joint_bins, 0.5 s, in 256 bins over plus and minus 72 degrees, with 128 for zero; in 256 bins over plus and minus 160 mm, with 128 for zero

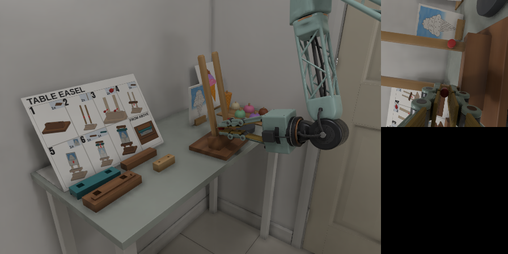R joints 33 63 143 148 100 -105, 724 -246 104, 98 -2 -21, -21 -2 -98, 14. Torso joints 134. Camera 254 526 486, 59 -71 -39, -78 -63 -2

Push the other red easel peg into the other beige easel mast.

127 128 127 129 127 129 0 128
